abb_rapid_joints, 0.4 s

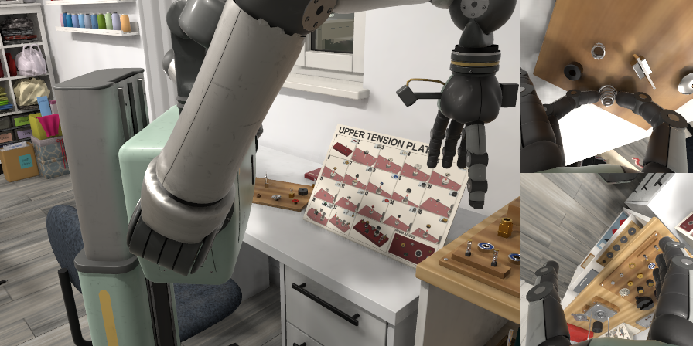R joints 155 18 -124 93 -84 59 59, 467 -131 376, 0 0 -100, 0 100 0, 126, tips 0 -75 145, 23 74 147, 0 74 147, -23 74 147. L joints 54 134 -117 73 -42 37 138, -151 776 13, 0 0 -100, 15 -99 0, 18, tips 0 20 129, 23 -99 132, 0 -16 130, -23 -102 130. Torso joints 564. Base. Camera 261 -788 629, -12 93 -35, 99 11 -4
T_ROB_R: MoveAbsJ [154.7,17.9,-123.5,93.3,-83.9,59.2,59.4], vmax, fine, tool0;
T_ROB_R: g_MoveTo 126.1;
T_ROB_R: Set_thumb [0.0,-75.3,145.1];
T_ROB_R: Set_index [23.0,73.6,146.7];
T_ROB_R: Set_middle [0.0,73.6,146.7];
T_ROB_R: Set_ring [-23.0,73.6,146.7];
T_ROB_L: MoveAbsJ [54.2,134.0,-117.0,73.2,-41.9,37.2,138.0], vmax, fine, tool0;
T_ROB_L: g_MoveTo 18.4;
T_ROB_L: Set_thumb [0.0,20.5,129.1];
T_ROB_L: Set_index [23.0,-99.0,132.4];
T_ROB_L: Set_middle [0.0,-15.6,130.3];
T_ROB_L: Set_ring [-23.0,-101.8,129.9];
Set_torso [563.7];
Set_base [0.0,0.0,0.0];

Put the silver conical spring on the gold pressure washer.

T_ROB_L: g_MoveTo 1.0;
T_ROB_L: Set_thumb [0.0,16.0,127.3];
T_ROB_L: Set_index [23.0,-97.5,133.1];
T_ROB_L: Set_middle [0.0,-10.1,127.6];
T_ROB_L: Set_ring [-23.0,-97.3,133.4];
